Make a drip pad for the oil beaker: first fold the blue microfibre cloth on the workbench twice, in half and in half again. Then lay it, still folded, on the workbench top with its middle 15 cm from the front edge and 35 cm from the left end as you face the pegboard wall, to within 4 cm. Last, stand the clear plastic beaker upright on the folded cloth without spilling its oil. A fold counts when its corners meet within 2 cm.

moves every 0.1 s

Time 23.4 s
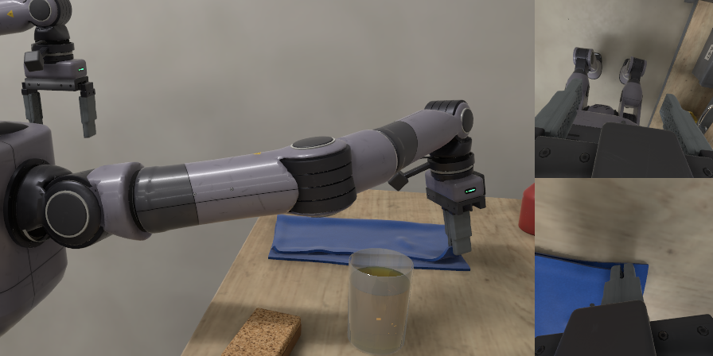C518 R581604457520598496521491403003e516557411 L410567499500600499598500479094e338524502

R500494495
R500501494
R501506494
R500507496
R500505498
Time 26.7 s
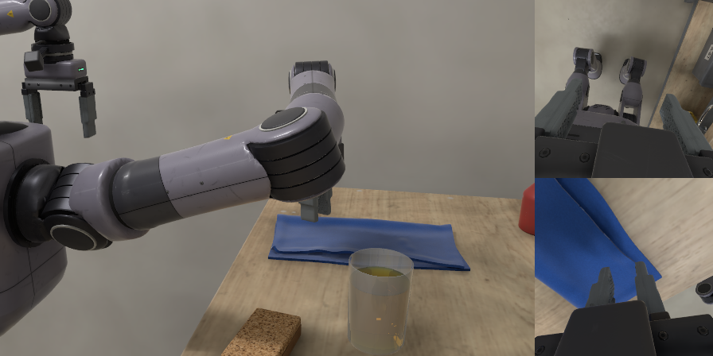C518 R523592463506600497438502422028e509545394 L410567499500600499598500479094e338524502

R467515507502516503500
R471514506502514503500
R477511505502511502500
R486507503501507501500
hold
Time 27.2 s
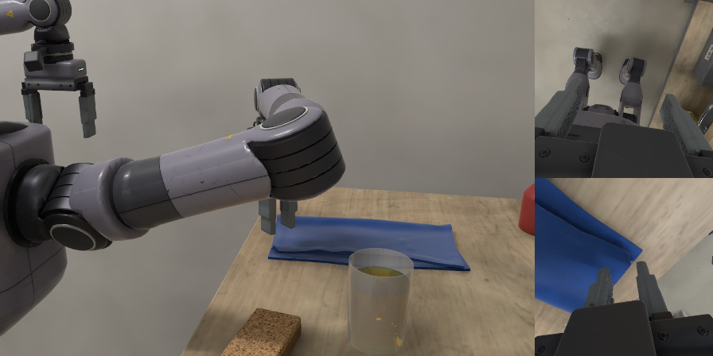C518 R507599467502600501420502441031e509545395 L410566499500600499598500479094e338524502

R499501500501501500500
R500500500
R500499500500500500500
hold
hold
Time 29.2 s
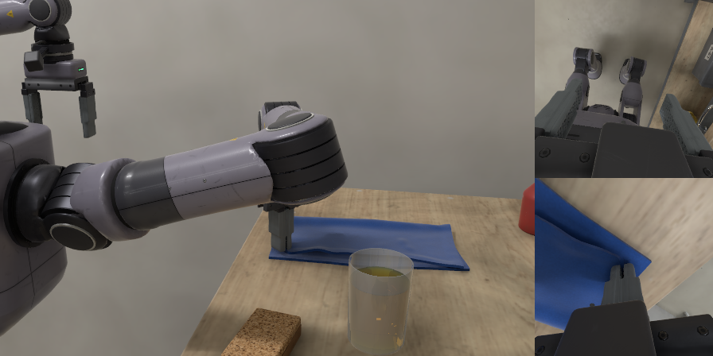C518 R509608468501600501419502441003e510547396 L410567499500600499598500479094e338524502

R500492499501499499500
R499484498501498499500
R498479497501498498500
R499481496501497498500
R498495495502497497500
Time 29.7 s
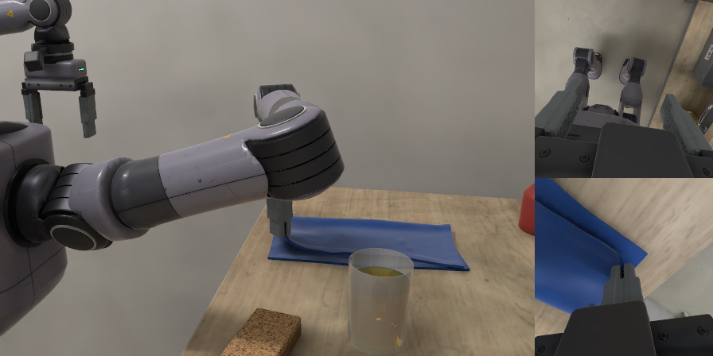C518 R508601467504600502421504439003e508544393 L410567499500600499598500479094e338524502

R497511495502497498500
R498516496501498498500
R498513497501498499500
R499507498
hold
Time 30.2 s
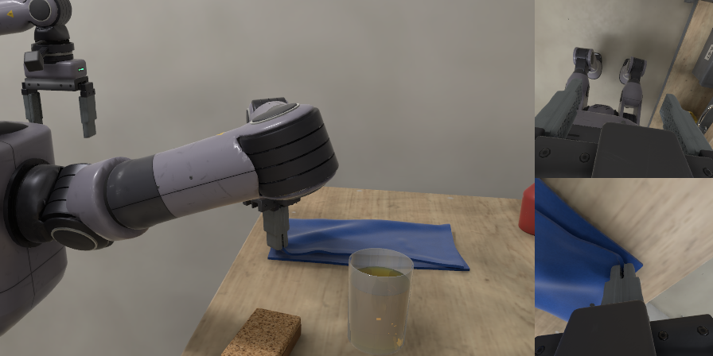C518 R507606464507600505424508436003e507543390 L410566499500600499598500479094e338524502

hold
hold
R500499500500500500522
hold
hold
hold
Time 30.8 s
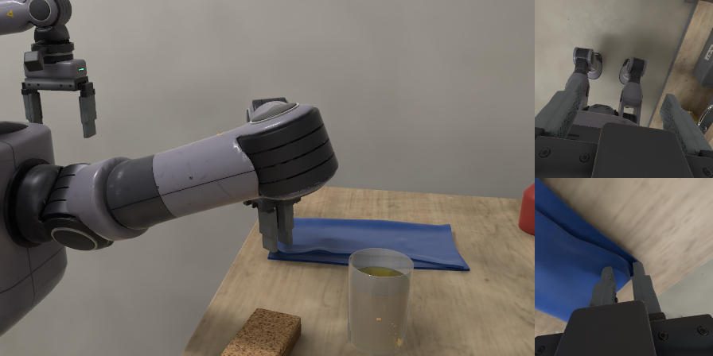C518 R507606464506600505424508436025e507543390 L410567499500600499598500479094e338524502

hold
hold
R500495500
R500484500
R500478501500503499503
R501481505500507499500
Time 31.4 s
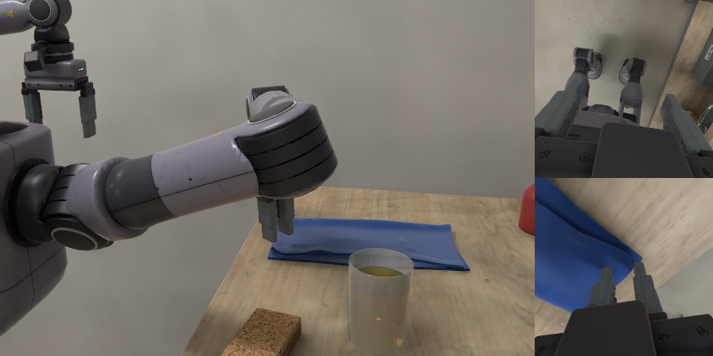C518 R507600465507600505423509437025e506543390 L410566499500600499598500479094e338524502

R502488507500511500506
R502495508500514500500
R501499508500516499510
R501502509500517499500
R502502510500517499504e507505512
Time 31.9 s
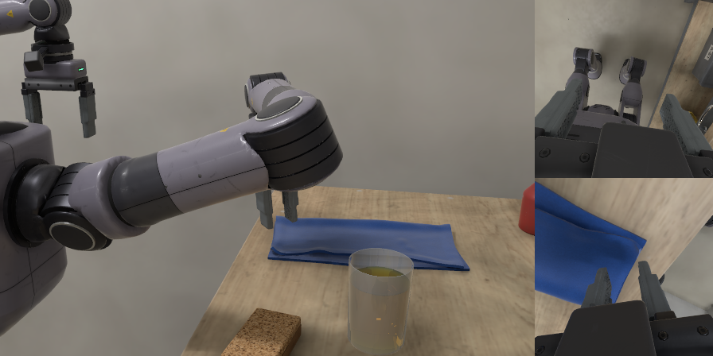C518 R508597468509600503410510457035e508543396 L410567499500600499598500479094e338524502

R502502510501517499500
R502503510501517499504
R502503509500516499500
R501503509500516500504
R501502509501517500500
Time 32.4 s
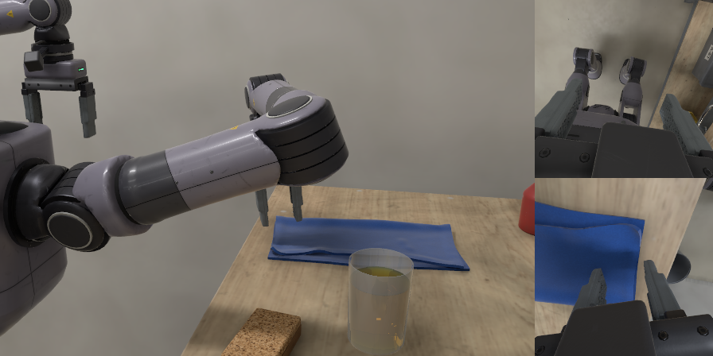C518 R509599474511599500401511490047e511543403 L410567499500600499598500479094e338524502

R501502510501517499503
R502502510500516499500
R501502507500512500500
R500501503500506500500
hold
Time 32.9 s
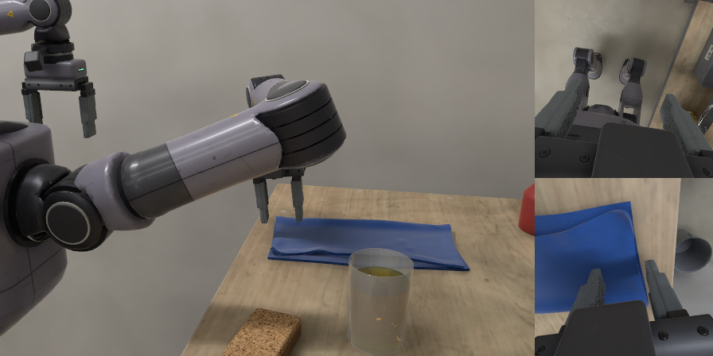C518 R509599478512599498402512514050e511540408 L410567499500600499598500479094e338524502

hold
R501508500
R501516500
R501520500
R501520500
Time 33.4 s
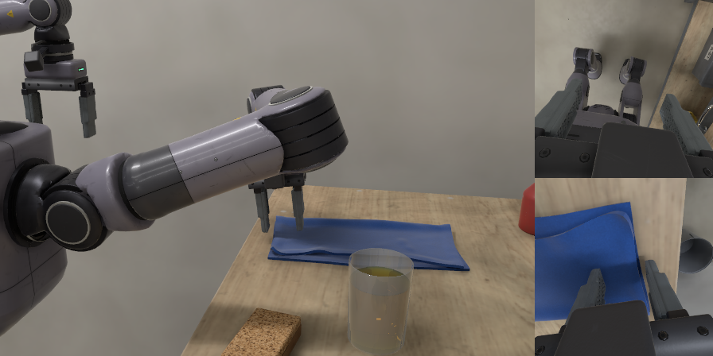C518 R510605478512599498402512514050e512542408 L410567499500600499598500479094e338524502

R500516500
R501511500501500500490
R502506500
R504504500500500500479
R505503499
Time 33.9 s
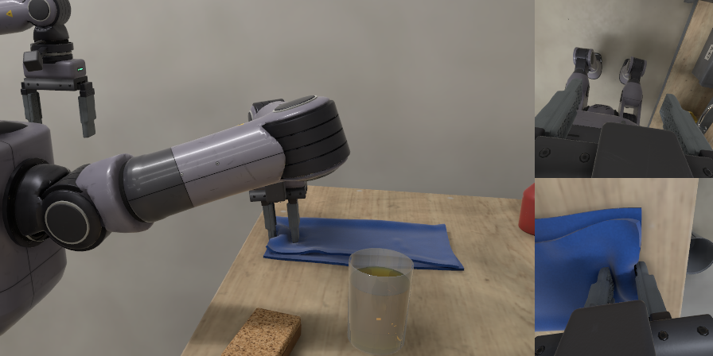C518 R511610478512599499402512514028e513545408 L410566499500600499598500479094e338524502

R505503499500500500490
R506503499
R505504499499500501491
R506504499
R505504499500500500494
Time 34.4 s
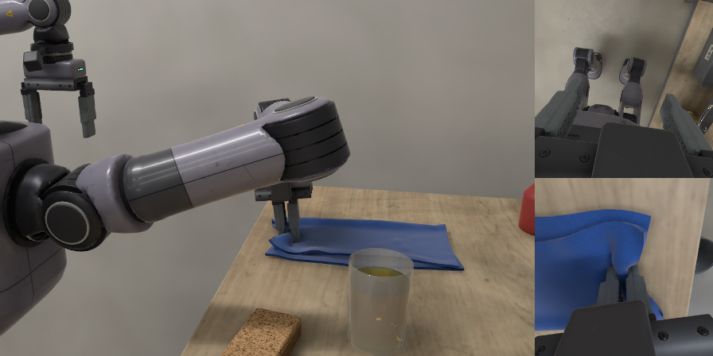C518 R513609478512599498402512514011e513545408 L410566499500600499598499479094e338524502

R504504499500500500494
R503502499500500501495
R506494499499500501495
R510484498
R514472498
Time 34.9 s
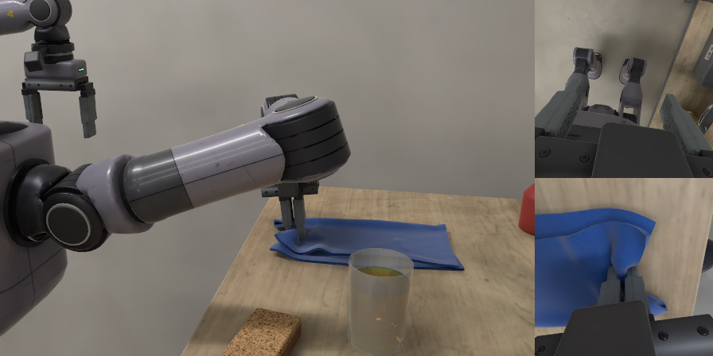C518 R516606477512599498402512514009e512544407 L410567499500600499598500479094e338524502

R515465498
R515467498
R512475498
R507486499
R502495500
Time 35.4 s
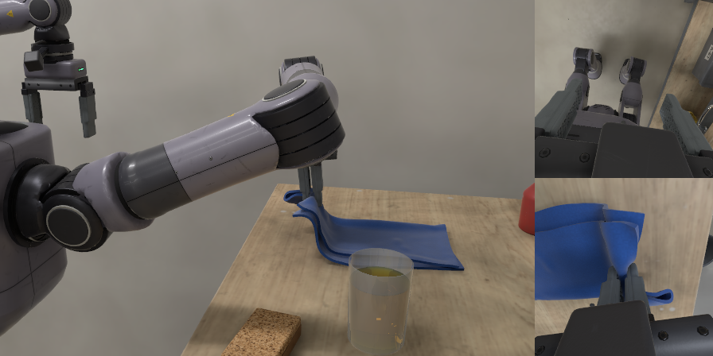C518 R523592476512599498402512514009e510540406 L410566499500600499598500479094e338524502

hold
hold
hold
R510494498500499500500
R521486497500498500500
R529481496500498500500
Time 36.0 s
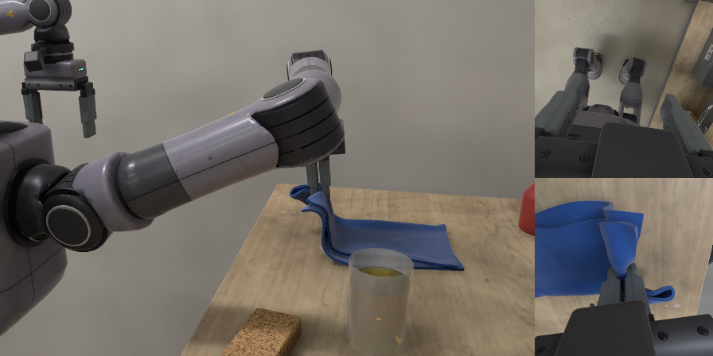C518 R527588476512599498402512513009e510539406 L410566499500600499598500479094e338524502

R533481495500497500500
R537485495500497500500
R540492495500497500500
R540503495500496500500
R538512495500496500500
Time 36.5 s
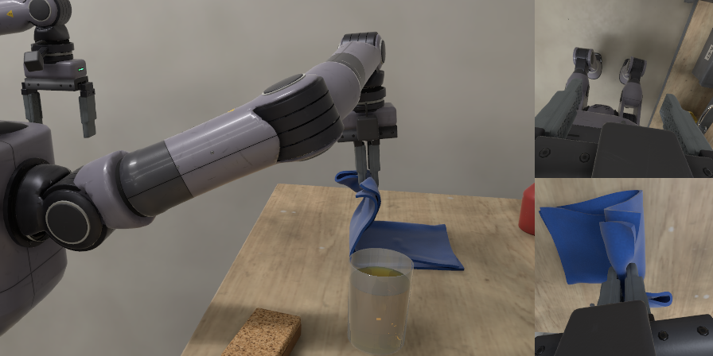C518 R548583472511599498401512507009e510539409 L410567499500600499598500479094e338524502

R537517495500497500500
R536521496499497499500
R532526496
R527528497500499500500
R521528497
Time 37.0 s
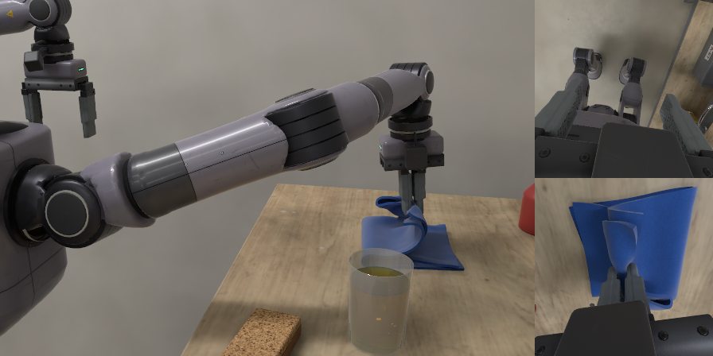C518 R566595470512599498401512503009e513544416 L410566499500600499598500479094e338524502

R516525498
R511518499
R508512499
R504507500
R501503500
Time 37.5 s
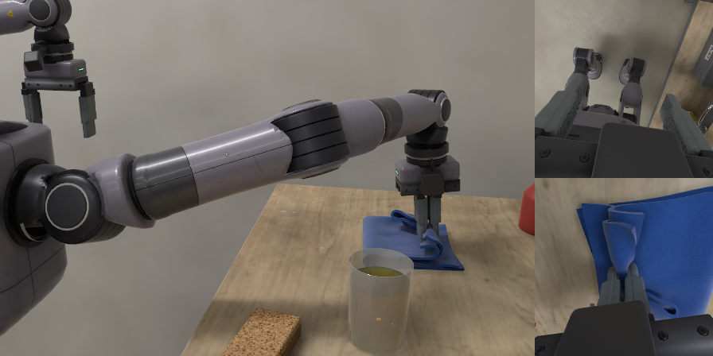C518 R572604469512599498401512503009e515548419 L410566499500600499598500479094e338524502

hold
hold
R500500500500500500516
hold
hold
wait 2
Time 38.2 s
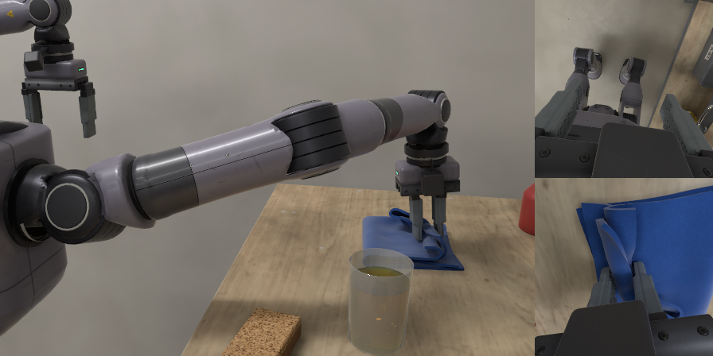C518 R572604469512599498401512503025e515548418 L410567499500600499598500479094e338524502

hold
R500496500
R500487500
R500477501
R499471501
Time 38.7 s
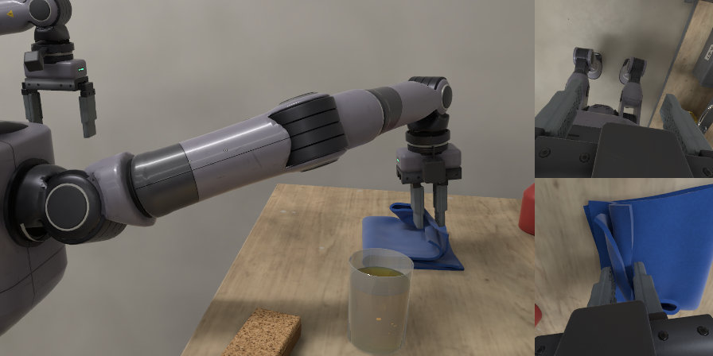C518 R571597469512599498401512503025e514545419 L410567499500600499598500479094e338524502

R494476502500501502526
R488487505501505506500
R484499506502508508540
R484504506501508507540
R487505505501506505515
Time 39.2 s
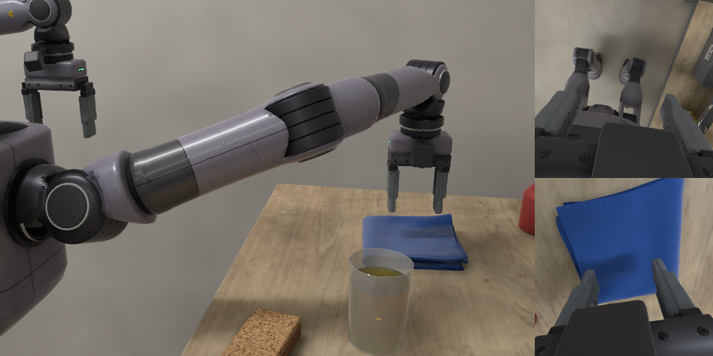C518 R565593472502600499401502514070e513543421 L410566499500600499598500479094e338524502

hold
R499501500500500501500
hold
hold
R500509500
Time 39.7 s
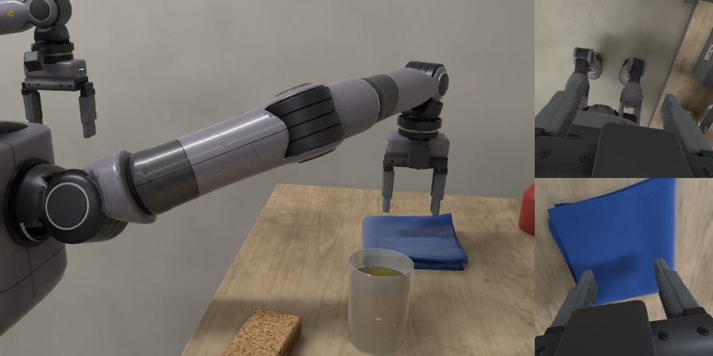C518 R564594472500600500401500514070e513543421 L410567499500600499598500479094e338524502

R500520500
R500527500
R501527500
R500521500
R498514500e503510495
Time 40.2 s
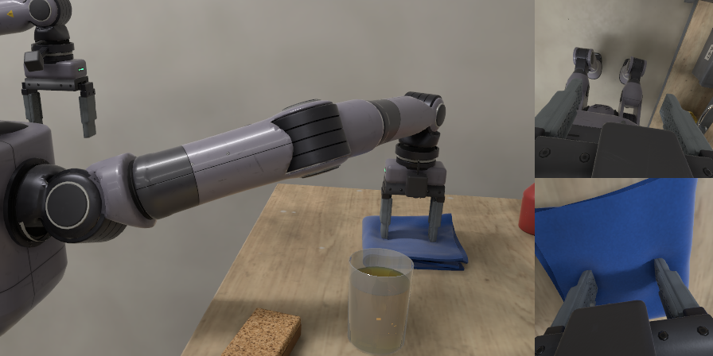C518 R564606472500600500401500514070e515548420 L410566499500600499598500479094e338524502

R491507500e502507490
R482504500e501506484
R473503500
R466502500
R462502498
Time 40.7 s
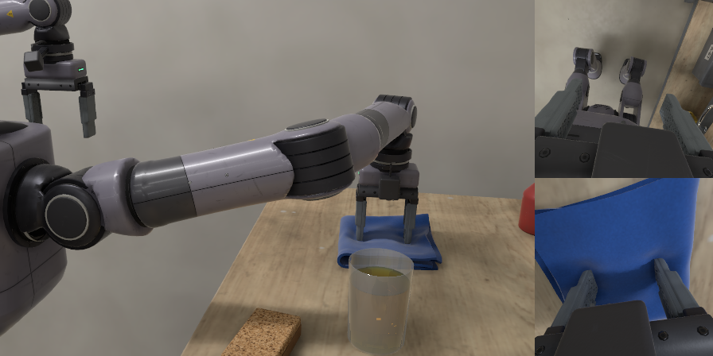C518 R553607472501600500401501514070e515552411 L410567499500600499598500479094e338524502

R462502497e498504480
R462502494e494490482
R464502491499500500500
R468502489
R472502489
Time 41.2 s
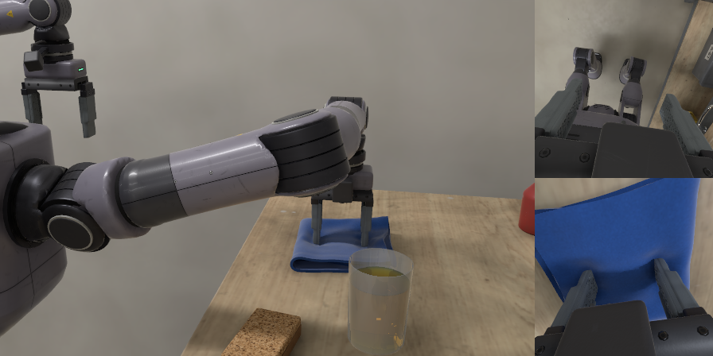C518 R534607469502600501401501514070e512547401 L410566499500600499598500479094e338524502

R479502491
R485502493
R492503496
R497502498
hold
hold
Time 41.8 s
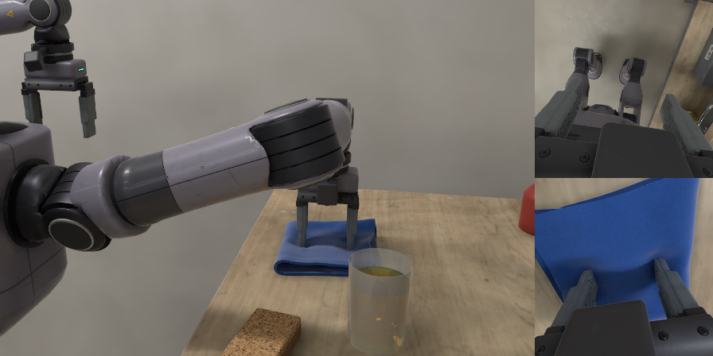C518 R528607467501600501401501515070e509543397 L410567499500600499598500479094e338524502

R499491499499500501500
R499478498499500501509
R501465493
R502456487500501500519
R503453482
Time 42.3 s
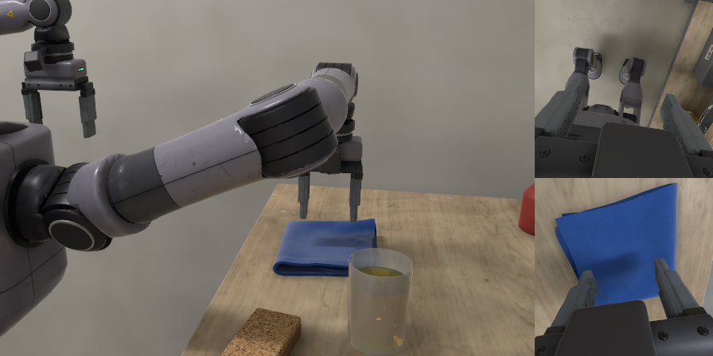C518 R528590463500600500401500515073e507539395 L410566499500600499598500479094e338524502

R504455478500501500524
R505463470500501500500
R507473461
R508485454499501500500
R508495451499502500500
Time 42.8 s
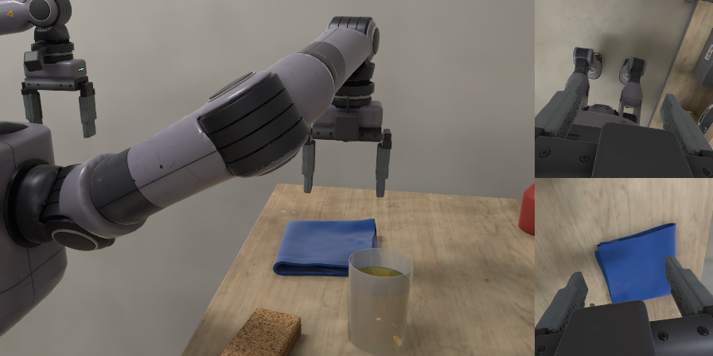C518 R531575445500600500401500517094e498534383 L410566499500600499598500479094e338524502

R509501450
R509502449500501500500
R509502450
R508502452499501500500
R507502458499501500500
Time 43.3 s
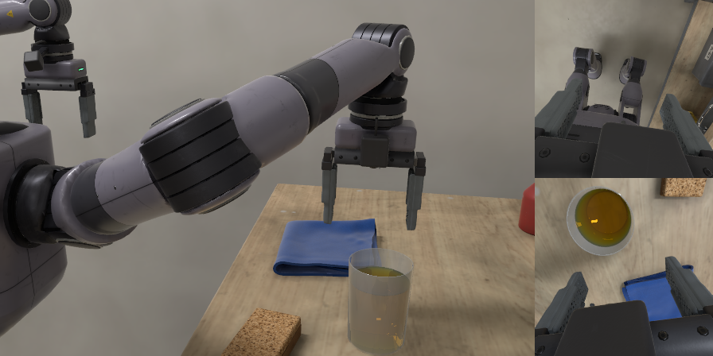C518 R535576416500600500402500520094e486538368 L410566499500600499598500479094e338524502

R507502464499501500500
R505501472
R504500479500501500500
R502500489
hold
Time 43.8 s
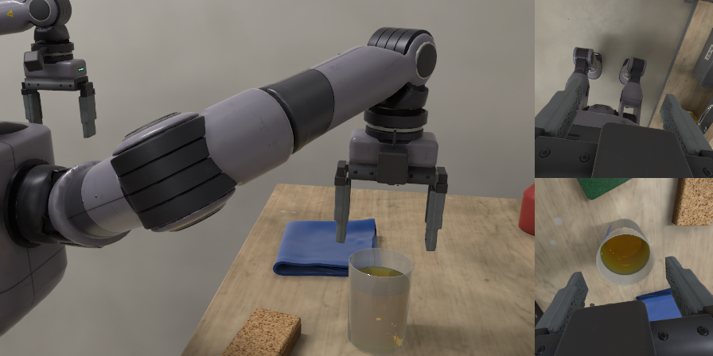C518 R537577404500600500402500521094e481540363 L410567499500600499598500479094e338524502

R500500500
hold
R500502500
R499509500
R498517500
R498526500
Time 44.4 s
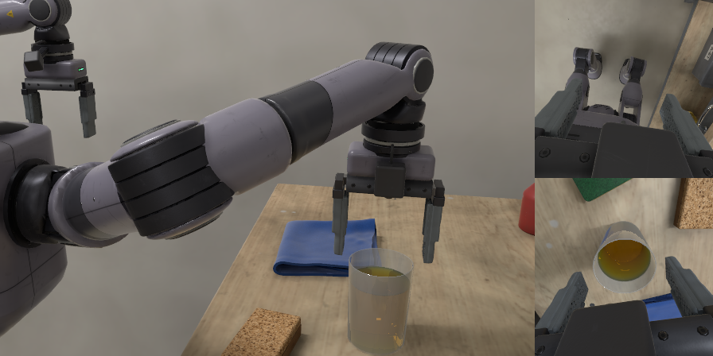C518 R537582404500600500402500521094e481541362 L410566499500600499598500479094e338524502

R499531500
R500530500
R500526500
R500520500
R500514500
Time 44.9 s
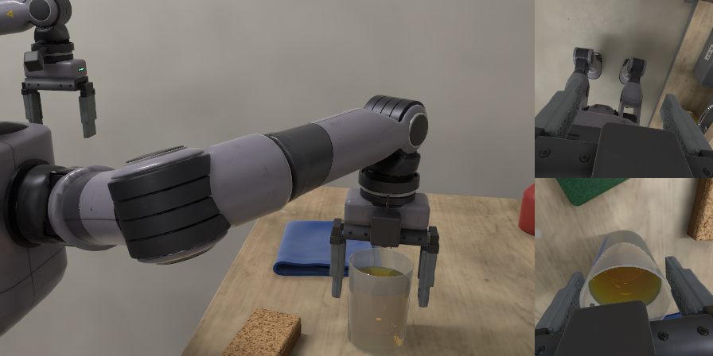C518 R537595404500600500402500521094e481546359 L410566499500600499598500479094e338524502

R500507500
hold
R500500500
R500500500500500500494
hold
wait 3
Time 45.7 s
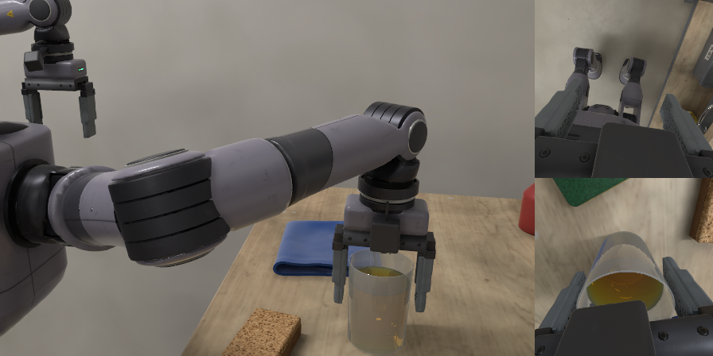C518 R537597404500600500402500521088e481546359 L410567499500600499598500479094e338524502

R500500500500500500494
hold
R500500500500500500494
hold
R500500500500500500494
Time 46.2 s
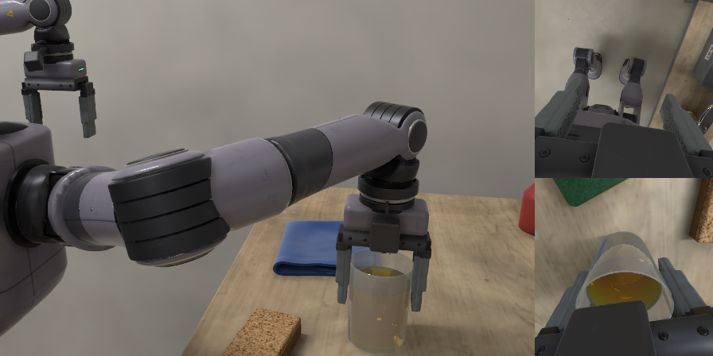C518 R536597404500600500402500521079e481546359 L410567499500600499598500479094e338524502

hold
hold
hold
hold
R500492500
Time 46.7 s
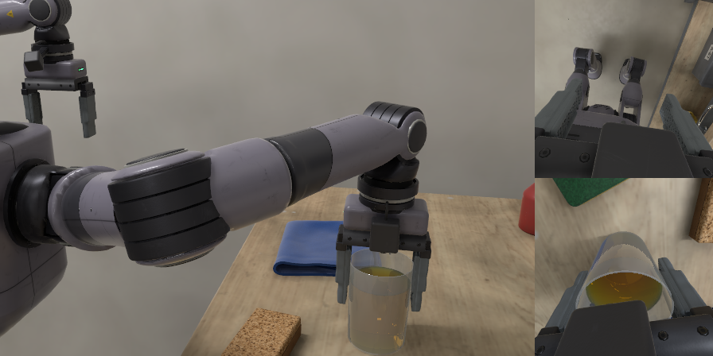C518 R536597404500600500402500521078e481546359 L410567499500600499598500479094e338524502

R500482500
R499473502
R499467507
R498474520
R496484534
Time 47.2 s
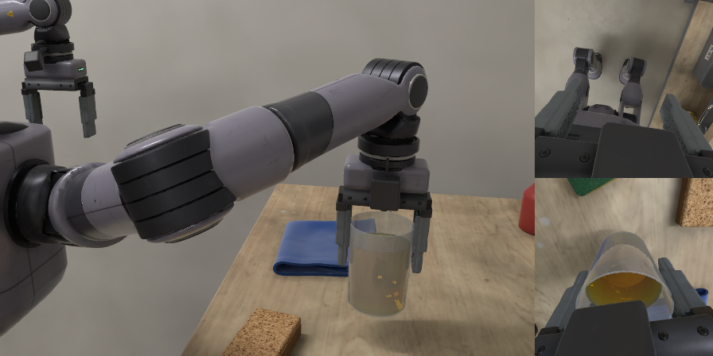C518 R536585406500600500402500521078e482541362 L410566499500600499598500479094e338524502

R494493542e519496516
R494497544
R494499543
R494500544
R494499544
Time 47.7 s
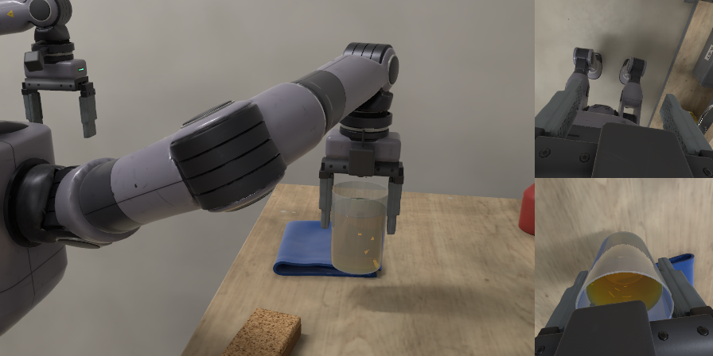C518 R534583429500600500402500521078e493539373 L410567499500600499598500479094e338524502

R494499544
R495499543
R495500543
R495500540
R495499536
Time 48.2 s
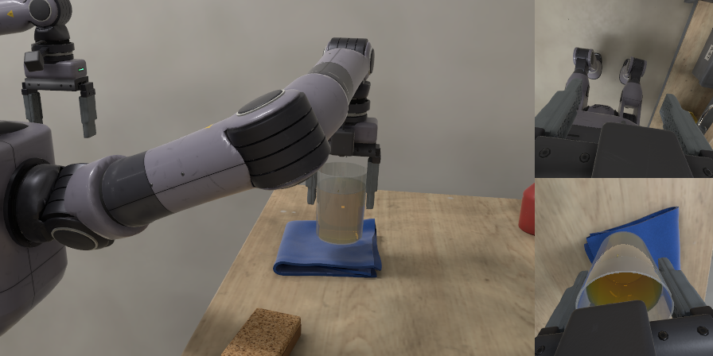C518 R531583455500600500402500521078e505540390 L410567499500600499598500479094e338524502

R496499530
R497502524
R498506515e503498511
R499509506500500500500e499495503
R500506500e498496500
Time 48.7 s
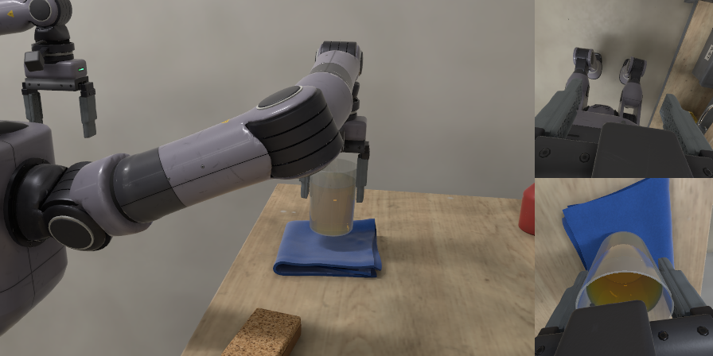C518 R530586467500600500402500521078e508540398 L410566499500600499598500479094e338524502

R500501499
hold
hold
R500504500
R500510500
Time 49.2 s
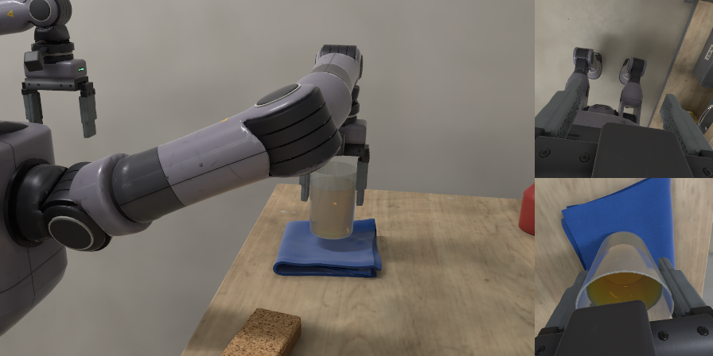C518 R530587466500600500402500521078e508540398 L410566499500600499598500479094e338524502

R500513500
R500512500
R499510500
R499507500500500500516
R500504500
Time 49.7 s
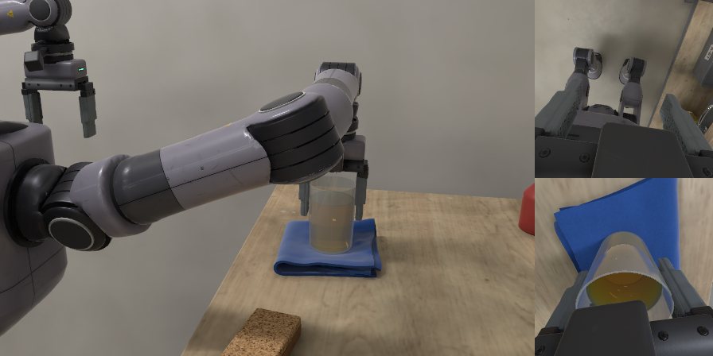C518 R530593466500600500402500521078e509542397 L410566499500600499598500479094e338524502

hold
hold
hold
hold
hold
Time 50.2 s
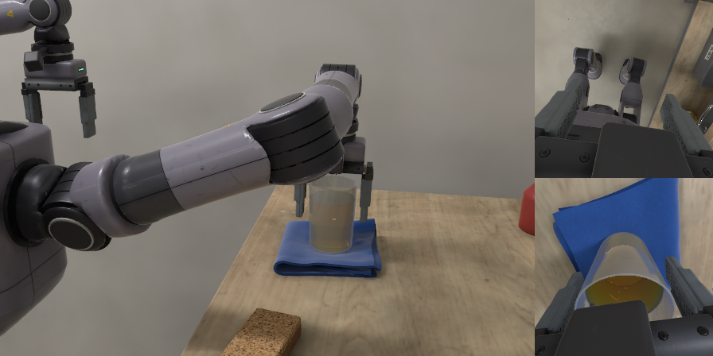C518 R530594466500600500402500521094e509542398 L410567499500600499598500479094e338524502

hold
hold
hold
hold
R500487500
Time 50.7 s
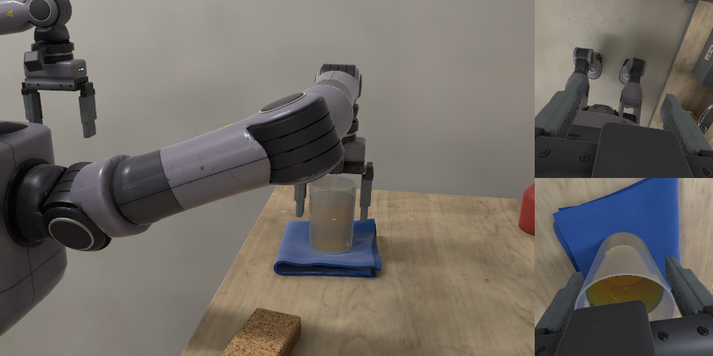C518 R530594466500600500402500521094e509542398 L410567499500600499598500479094e338524502

R500473500
R500459500
R500452501
R502451508
R503453516
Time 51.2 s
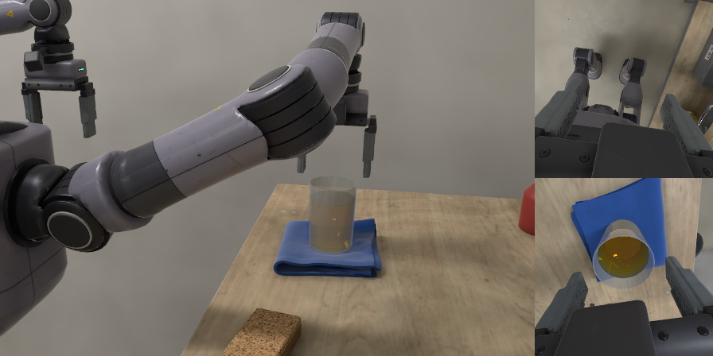C518 R530572468500600500402500521094e506534402 L410566499500600499598500479094e338524502

R504463524
R505472528
R505480525
R504486519
R502492510
